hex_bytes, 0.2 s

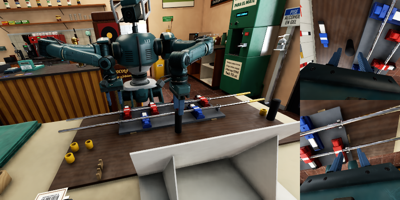R -210 312 661, 0 100 0, -99 0 -17, 43. L 102 302 529, 0 100 0, -17 0 98, 50. Base. Camera 438, -3 43 90, 100 7 0

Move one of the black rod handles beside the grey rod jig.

8008008008008008009BD8037FA8948008008008C6800800800
